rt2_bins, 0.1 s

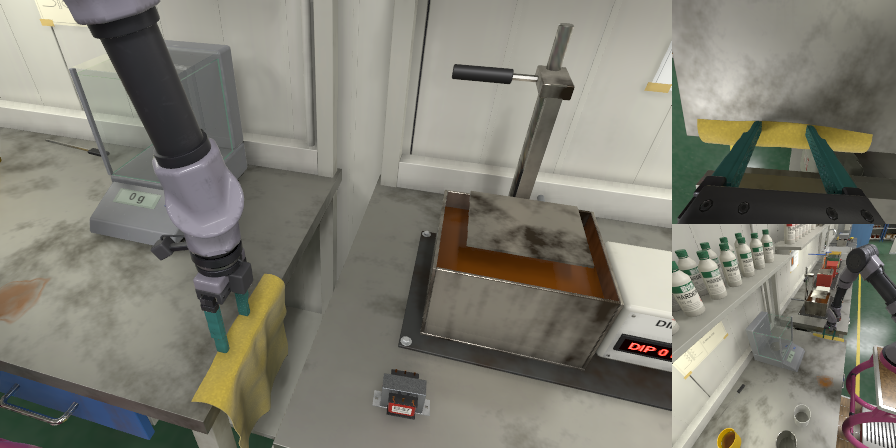R 598 -372 14, 0 0 -100, 100 1 0, 64. Camera 219 -650 556, 76 22 -61, 28 -96 0

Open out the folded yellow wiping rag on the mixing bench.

0 128 129 128 128 128 128 50
